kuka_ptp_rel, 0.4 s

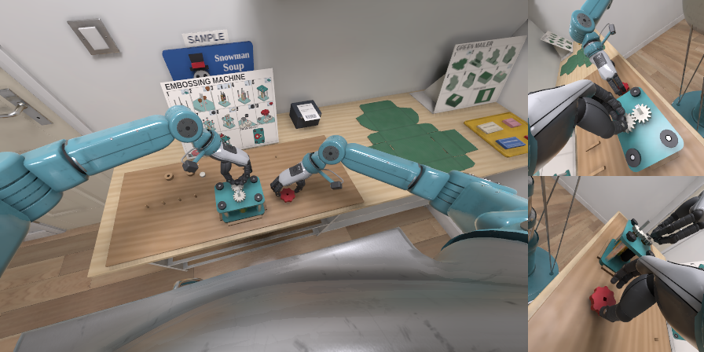R joints 31 49 -52 106 76 -57 -45, 372 -169 62, 0 0 -100, 15 99 0, 49, tips 15 15 124, 24 79 125, 7 79 125. L joints 76 22 -88 92 92 -60 -20, 401 -4 159, -17 11 -98, -5 99 12, 11, tips 16 -34 124, 24 -59 125, 7 -59 125. Torso joints 379. Base. Camera 112 -17 621, 52 -13 -85, -24 -97 0

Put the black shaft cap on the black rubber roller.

R: GRIP(49.3)
L: PTP_REL {A1 -0.51, A2 0.30, A3 -0.18, A4 0.22, A5 -0.41, A6 0.37, A7 -0.12}
L: GRIP(0.0)
L: SET_thumb({thumb_x -0.2, thumb_y 1.8, thumb_z 0.1})
